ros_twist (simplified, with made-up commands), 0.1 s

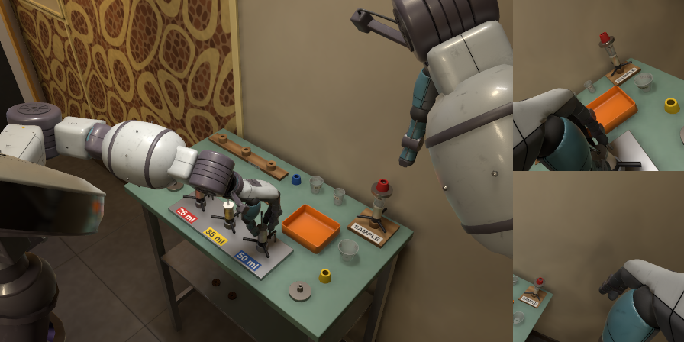R 678 -143 545, 0 0 -100, 100 0 0, 119, tips 21 -13 152, 30 130 154, 6 130 155. L 640 215 100, 0 -3 -100, -100 -1 0, 21, tips 21 -36 153, 34 -77 155, 9 -77 154. Base. Camera 120 -386 934, 50 59 -63, 75 -66 -2

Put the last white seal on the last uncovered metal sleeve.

right_twist: {linear: {x: 0.000, y: 0.000, z: 0.000}, angular: {x: 0.00, y: 0.00, z: 0.00}}
right_gripper: {position: 0.119}
right_thumb: {thumb_x: 0.000, thumb_y: 0.000, thumb_z: 0.000}
right_index: {index_x: 0.000, index_y: 0.000, index_z: 0.000}
right_middle: {middle_x: 0.000, middle_y: 0.000, middle_z: 0.000}
left_twist: {linear: {x: 0.000, y: 0.000, z: 0.000}, angular: {x: 0.00, y: 0.00, z: 0.00}}
left_gripper: {position: 0.006}
left_thumb: {thumb_x: -0.010, thumb_y: 0.020, thumb_z: 0.010}
left_index: {index_x: 0.010, index_y: -0.020, index_z: 0.010}
left_middle: {middle_x: 0.000, middle_y: 0.000, middle_z: 0.000}
cmd_vel: {linear: {x: 0.000, y: 0.000}, angular: {z: 0.00}}
